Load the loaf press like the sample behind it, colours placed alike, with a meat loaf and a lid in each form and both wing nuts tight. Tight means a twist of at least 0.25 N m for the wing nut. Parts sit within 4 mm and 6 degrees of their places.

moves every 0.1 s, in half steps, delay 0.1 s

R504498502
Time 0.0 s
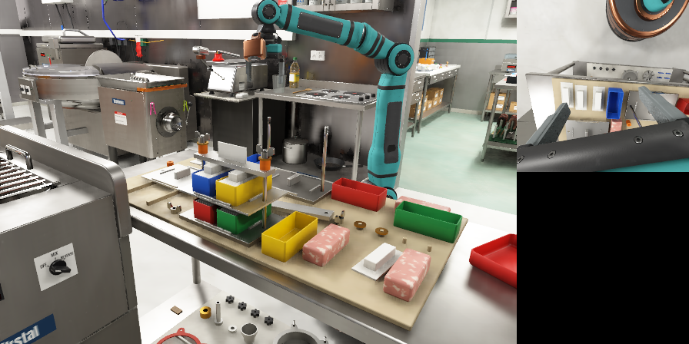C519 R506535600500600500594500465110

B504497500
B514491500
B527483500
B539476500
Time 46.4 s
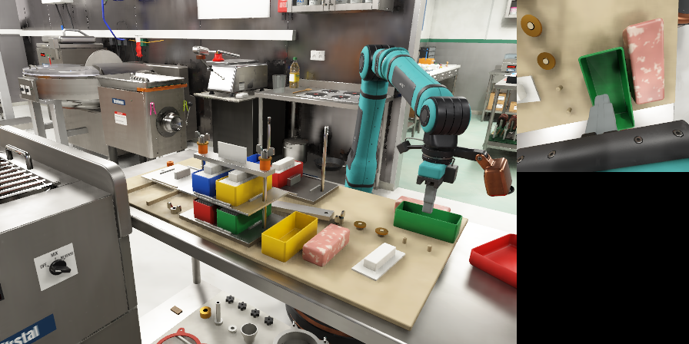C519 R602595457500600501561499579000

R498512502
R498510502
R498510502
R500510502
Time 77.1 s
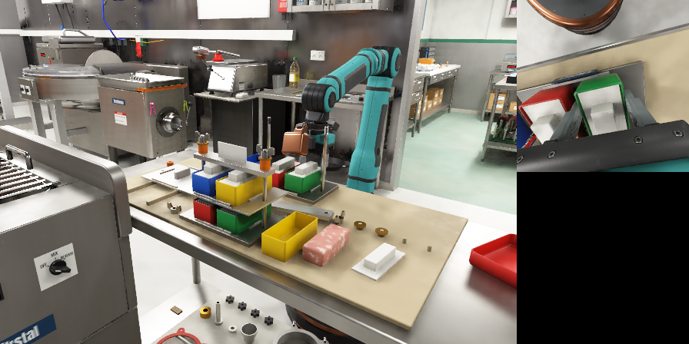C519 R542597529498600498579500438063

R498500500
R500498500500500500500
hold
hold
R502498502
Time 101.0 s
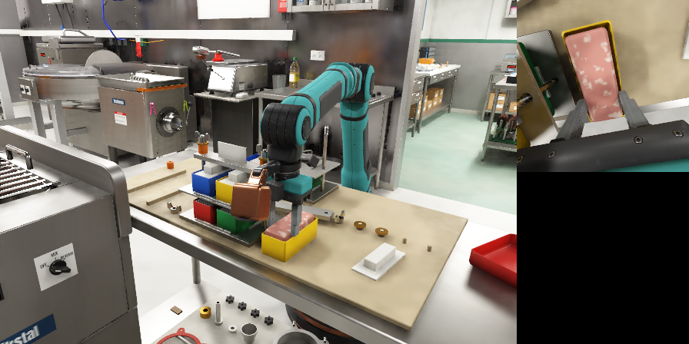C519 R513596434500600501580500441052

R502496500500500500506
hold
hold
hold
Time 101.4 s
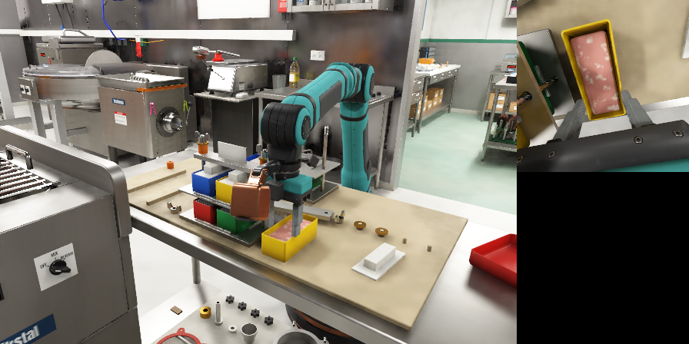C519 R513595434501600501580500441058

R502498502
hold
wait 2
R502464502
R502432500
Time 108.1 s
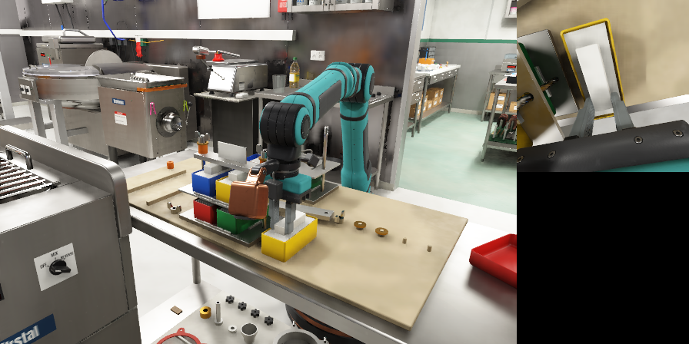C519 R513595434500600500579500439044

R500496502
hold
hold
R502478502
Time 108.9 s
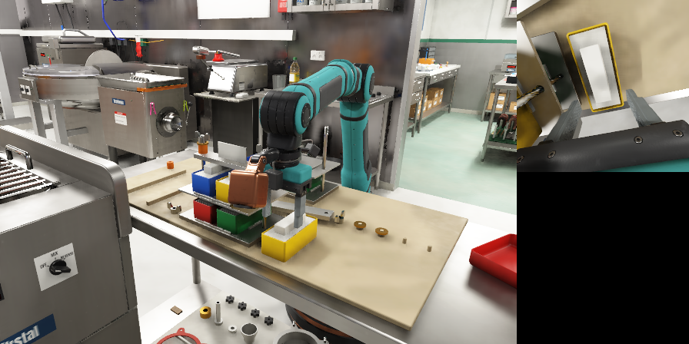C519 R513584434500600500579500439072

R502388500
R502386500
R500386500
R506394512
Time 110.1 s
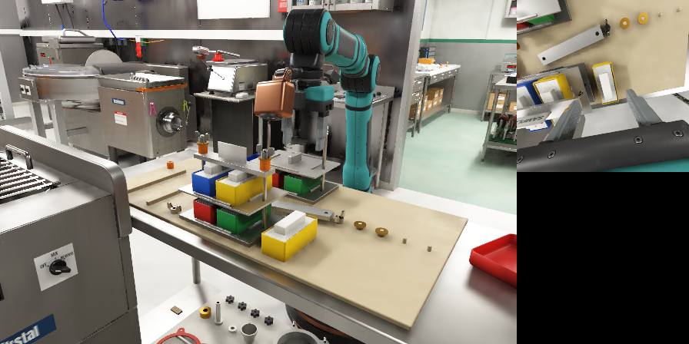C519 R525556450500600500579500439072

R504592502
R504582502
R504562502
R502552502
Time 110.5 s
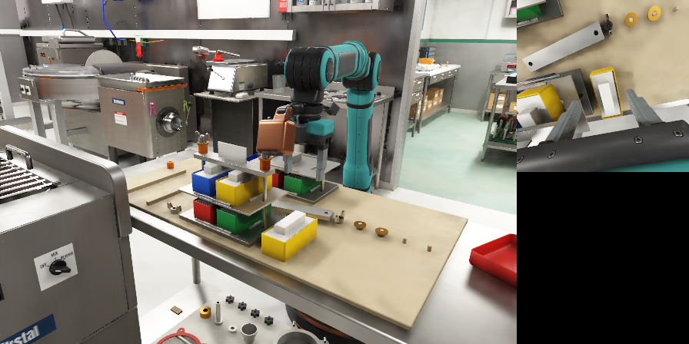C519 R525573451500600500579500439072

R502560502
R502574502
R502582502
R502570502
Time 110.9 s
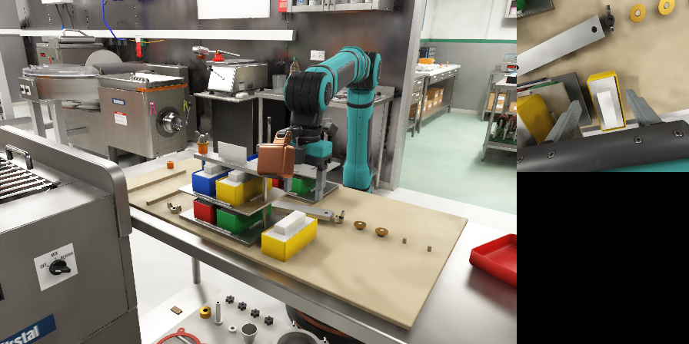C519 R525586451500600500579500439072

R502552502
R502540502
R502544502
R500540502
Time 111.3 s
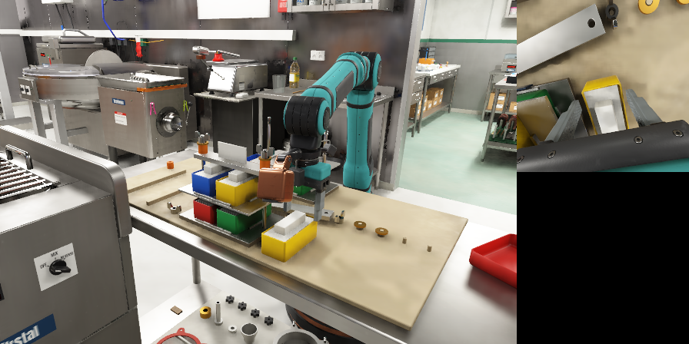C519 R525596451500600500579500439072

R500524502
R502506502
hold
R502498502500500500460
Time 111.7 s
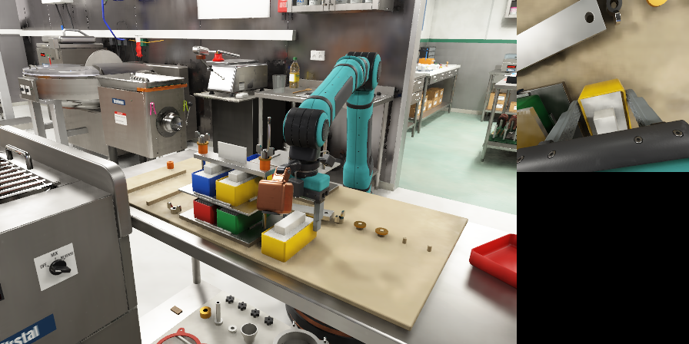C519 R525601451500600500579500439072

R500498502500500500460
R500498502500500500460
R500498502500500500490
R500498502500500500490
R502498502500500500490
hold
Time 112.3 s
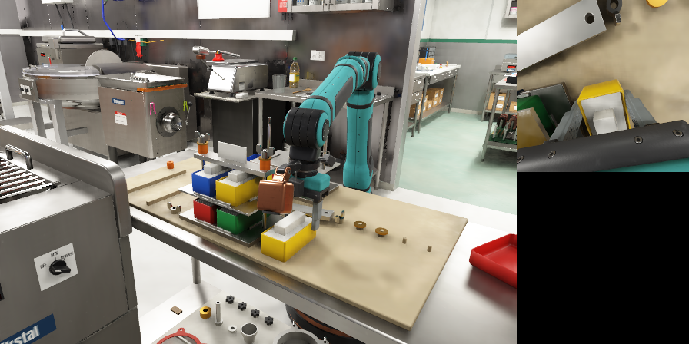C519 R525601451500600500579500439063

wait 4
R500458500
R498418500
R498386500
R500382502
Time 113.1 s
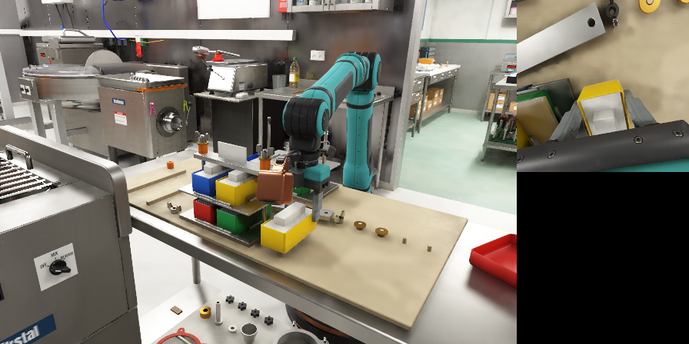C519 R525590451501600501579500439063

R502384500
R502386500
R502382504
R502376510
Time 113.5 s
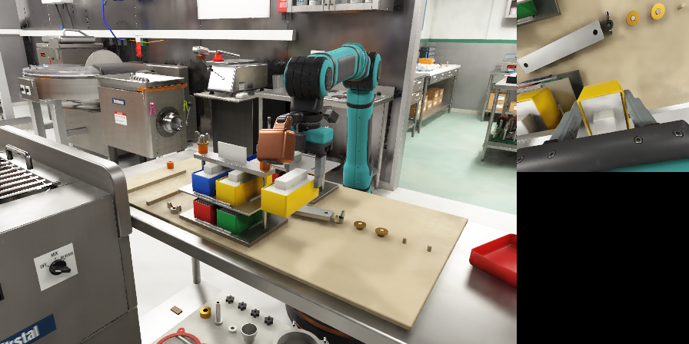C519 R525569451501600500579500439063

R502372512
R504372512
R505378520
R509388532
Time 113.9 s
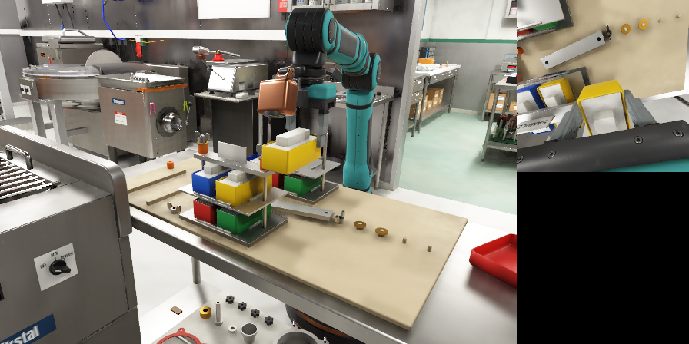C519 R526546453501600500579500439063

R518418565
R527450597
R530474619
R530486625
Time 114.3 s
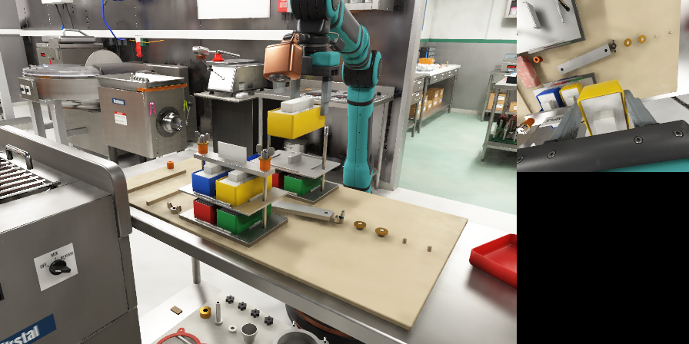C519 R530535469501600500579500439063

R528496621
R528500621
R528500621
R528500621
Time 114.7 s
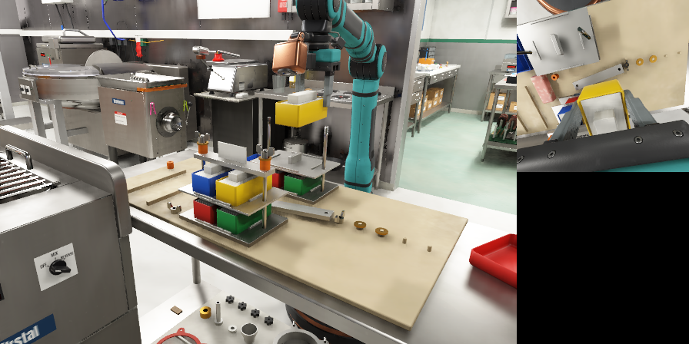C519 R535536491501600500579499439063

R530500621
R528502621
R528506621
R526514617
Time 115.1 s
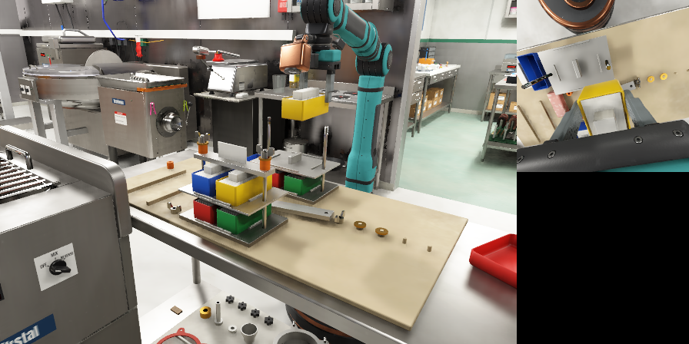C519 R540537513501600500579499439063

R523538597
R518568573
R511596542
R503610524
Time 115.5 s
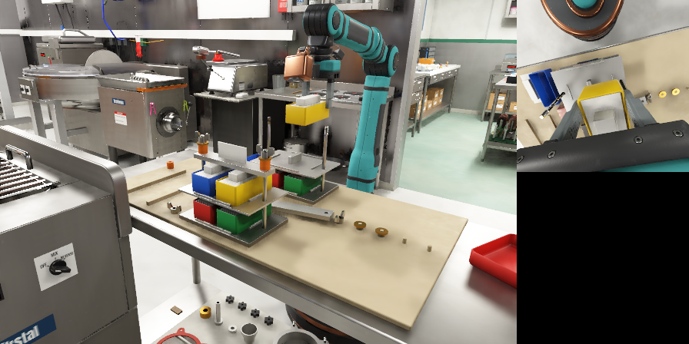C519 R543549528501600501579500439063

R502616514
R504610514
R504572510
R502530506
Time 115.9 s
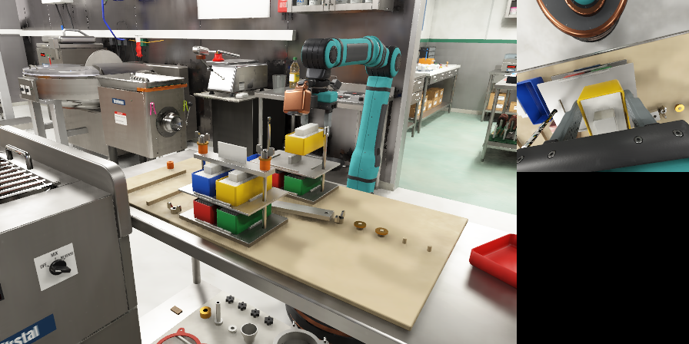C519 R543568530501600501579500439063

hold
hold
R504498500496500504500
R508506498492500506500
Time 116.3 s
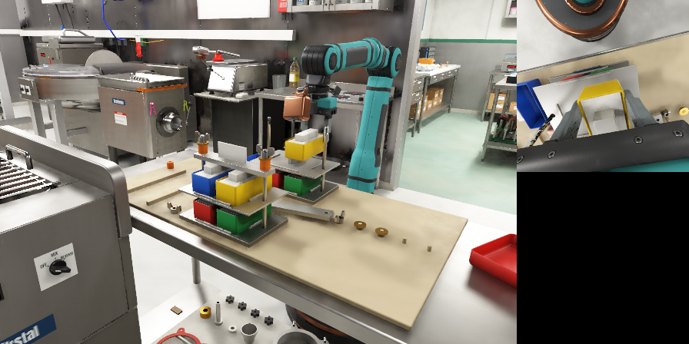C519 R543571530500600500579500439063

R508516498492500506500
R504526502494500506500
R500530502
R500528504
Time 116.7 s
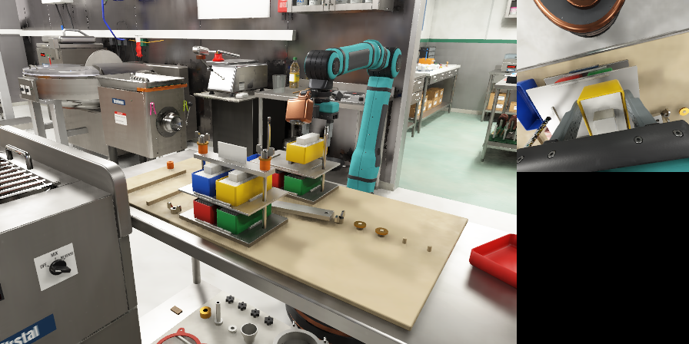C519 R544575530497600497579500439063

R502516506
R504506508
R502498504502500496500
R500500500506500494500
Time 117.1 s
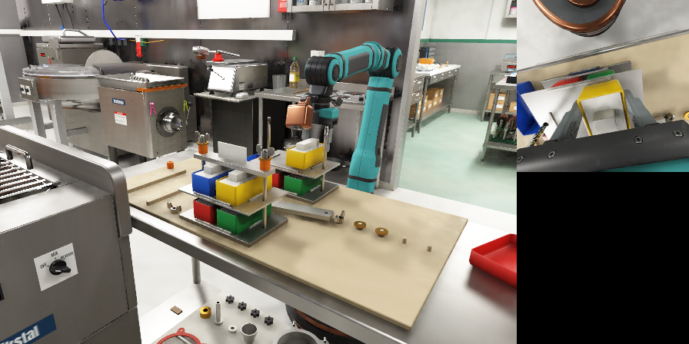C519 R544578531498600497579500439063

R498502498506500494500
R500502498
hold
hold
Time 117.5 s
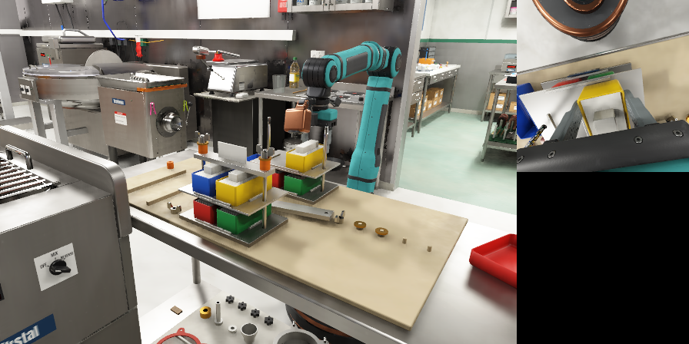C519 R544579530500600500579500439063

hold
hold
R500498502500500500514
R500500502500500500506
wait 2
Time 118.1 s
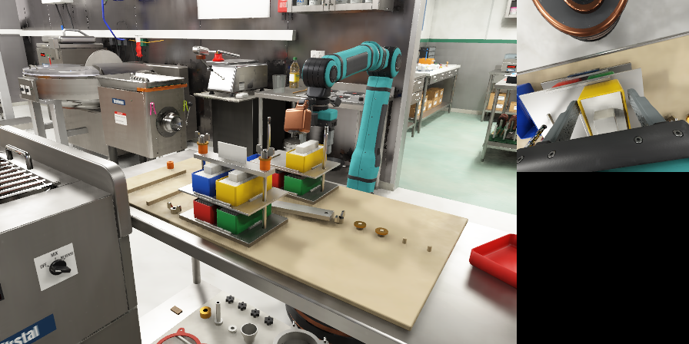C519 R544579530501600500579500439069

hold
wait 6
R502474502
R500448502
R500430502
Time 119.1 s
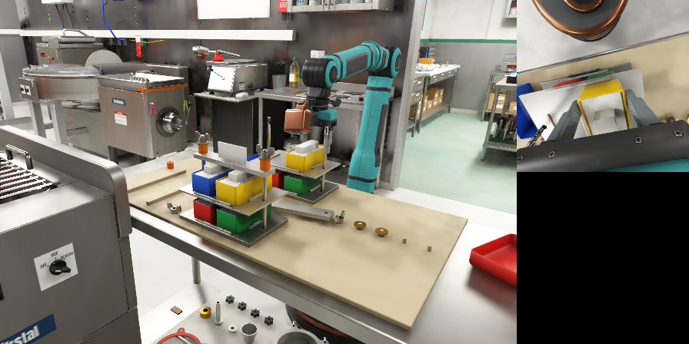C519 R544577530501600500579500439069

R496426502
R476418501
R448410500
R422412500
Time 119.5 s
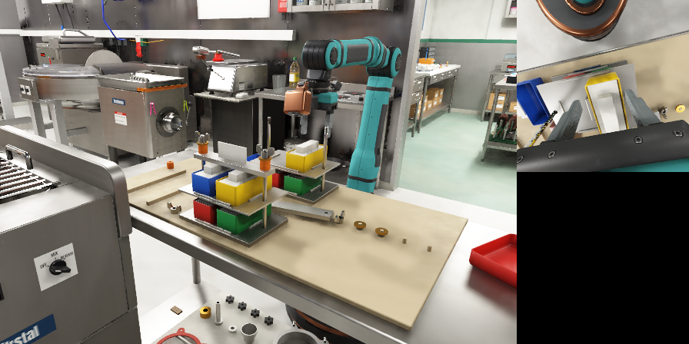C519 R541563530500600500579500439069

R406420501500498500500
R394432503
R388446502500498500497
R384476502
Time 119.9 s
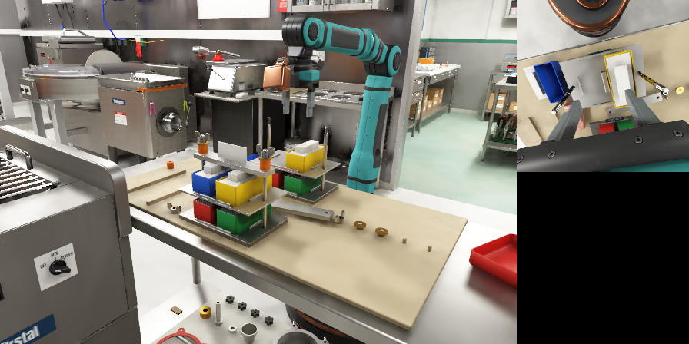C519 R524548530501600500580499440067

R384508502502498502500
R386538500
R388556498
R392568499500498502500
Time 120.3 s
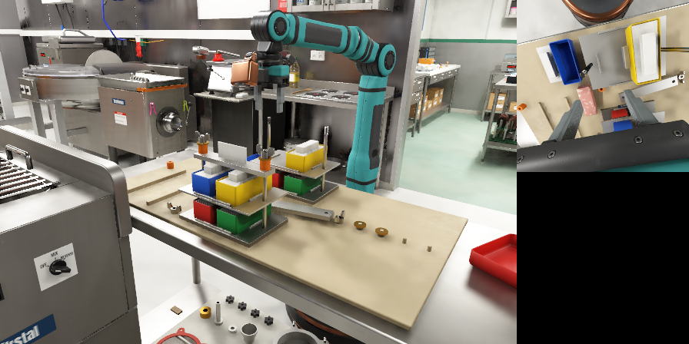C519 R502551530501600500580500441066

R398576499
R412584499
R428594500
R456606501
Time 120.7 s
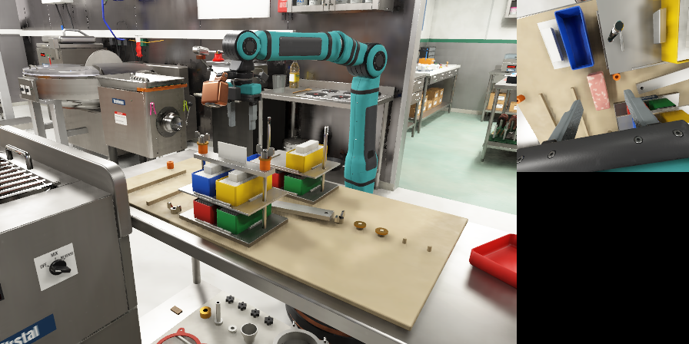C519 R484565529501600500581500441066

R484616501
R500622502
R504616502
R502580502
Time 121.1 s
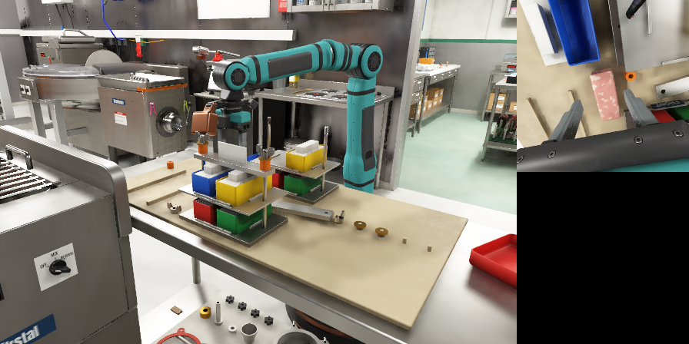C519 R480587529500600500581500441066

R502536500
hold
hold
hold
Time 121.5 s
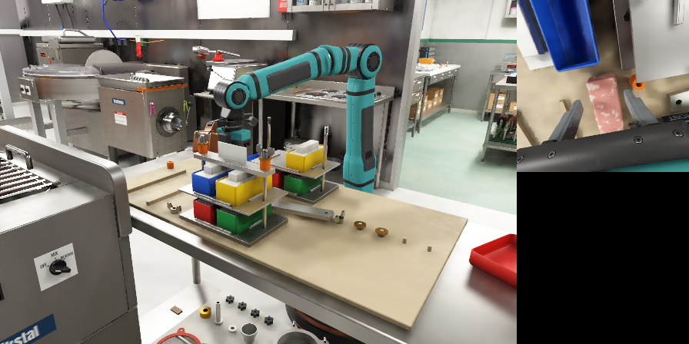C519 R480595529500600500581500441066

hold
hold
hold
R504496502
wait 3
R502510498500502500500
R504522498500504500500
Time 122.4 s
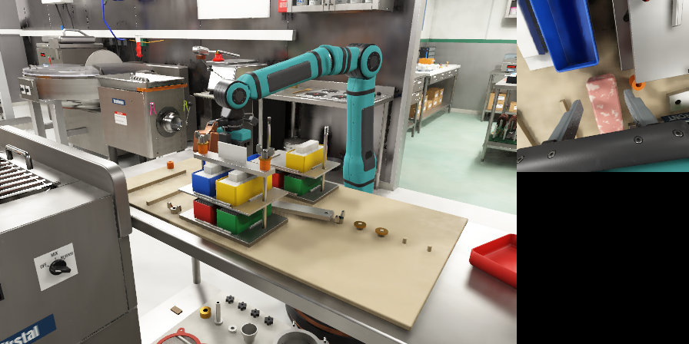C519 R480595529500600500581500441066

R502532498
R502532500
R502522500
hold
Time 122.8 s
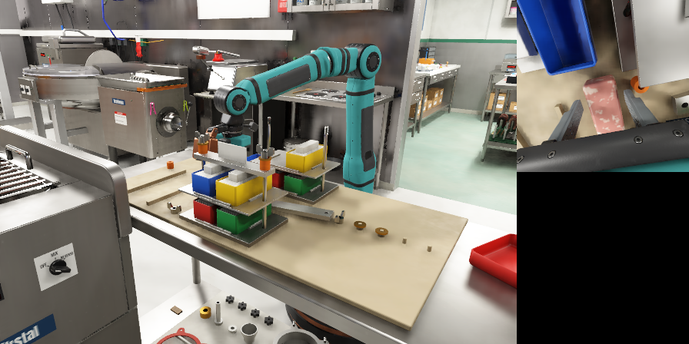C519 R480601529500600500580500440066

hold
R502496502498500500460
R502498502498500500460
R502498502500500500460
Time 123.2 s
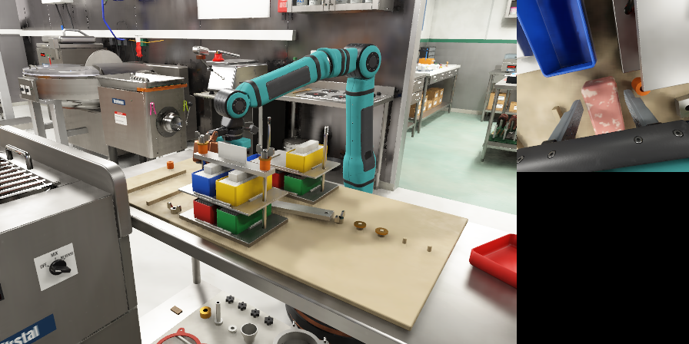C519 R480601529500600500580500440052

R502498502500500502490
R502498500500500500490
R502498500500500500490
hold
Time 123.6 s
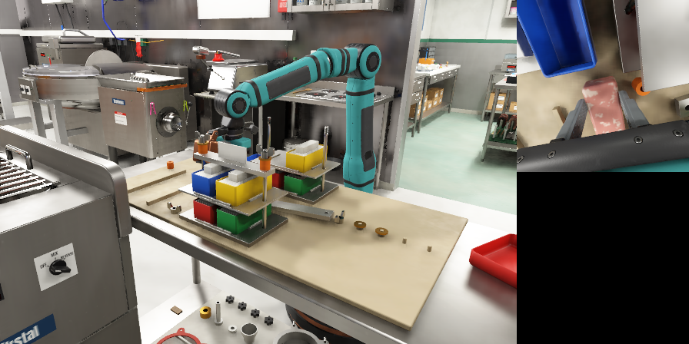C519 R480601529500600500580500440052

hold
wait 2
R502458502
R502420502
R502390502
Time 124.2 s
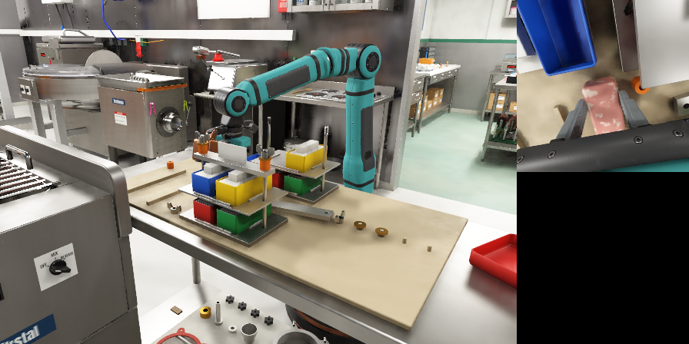C519 R480595529500600500580500440052

R502388502
R500388500
R504390506
R519410537
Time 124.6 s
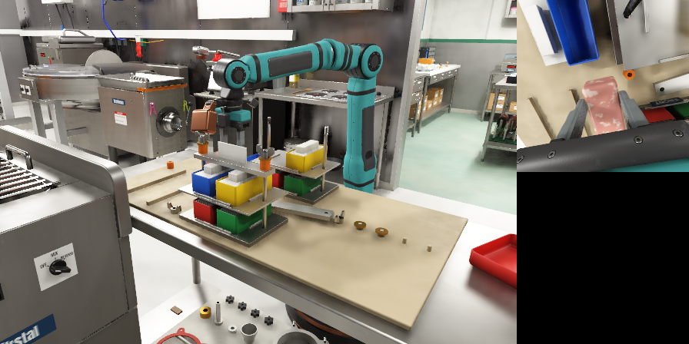C519 R480578529500600500580500440052

R534440573
R545482601
R549516612
R546538614
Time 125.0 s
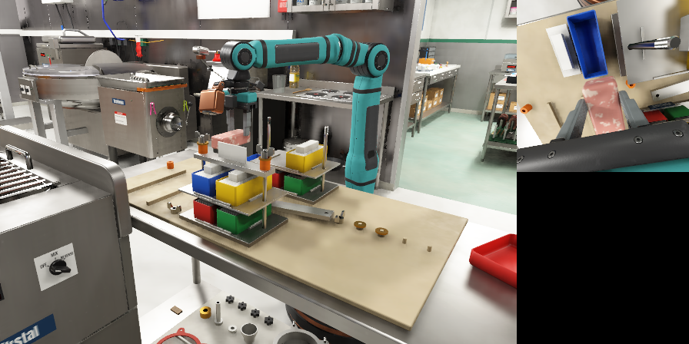C519 R486570545500600499580499440052

R545548611
R541560603
R535568589
R524550557
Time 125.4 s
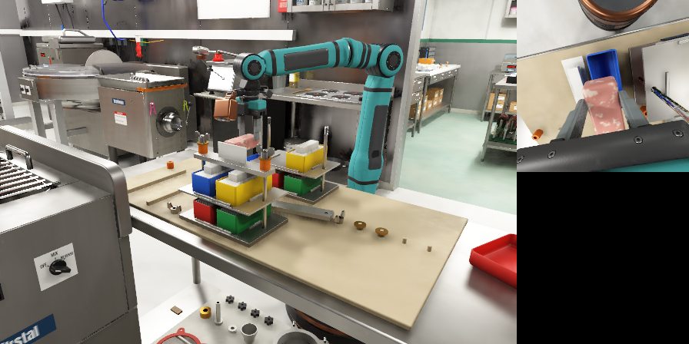C519 R494581564500600499580499440052

R511524526
hold
hold
hold
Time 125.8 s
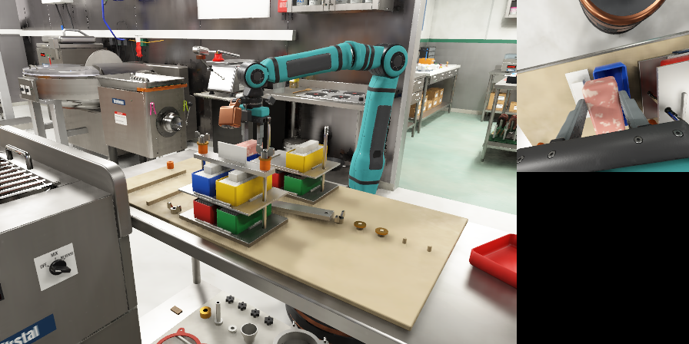C519 R495585567500600500580500440052

R518504491
R531512481500502502500
R531516483
R518516495
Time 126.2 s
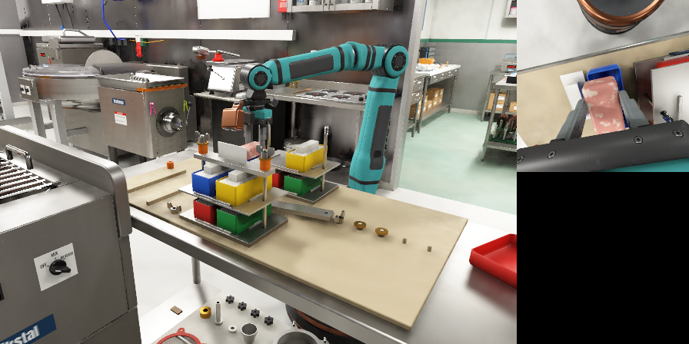C519 R499587565500600501579501439052

R506520500498500500500
R502526502
R500532502
R502536502
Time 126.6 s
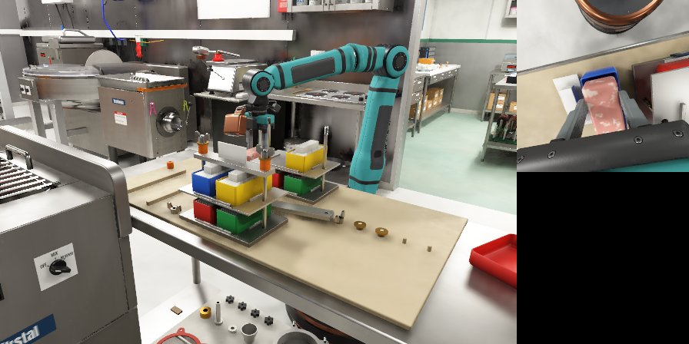C519 R499592565500600500579500439052

R502524502
hold
R502498502
hold
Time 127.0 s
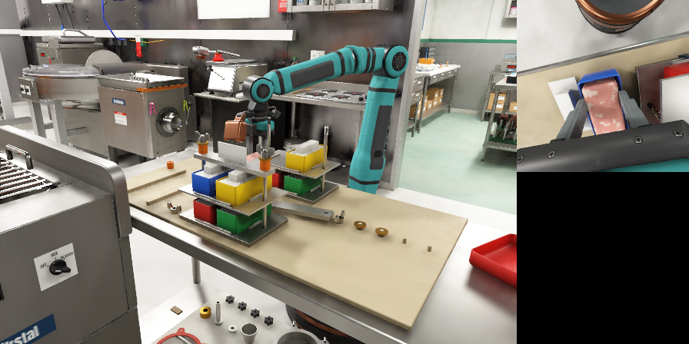C519 R499596565500600500579500439052

hold
R502498500500500500514
R502498500500500500506
hold
hold
